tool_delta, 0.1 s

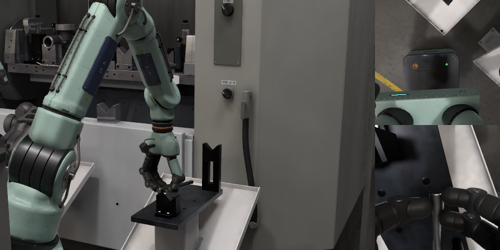R -69 521 1522, 0 100 0, -71 0 70, 9, tips 0 -18 159, 15 14 160, -15 13 160. L -589 198 1474, 0 100 0, 94 0 34, 152, tips 0 92 177, 15 -91 178, -15 -91 178. Camera 556, 0 21 98, 100 -1 0

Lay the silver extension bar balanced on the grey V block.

R500500491500500500491t500513493i500490494m500490494 L500500500
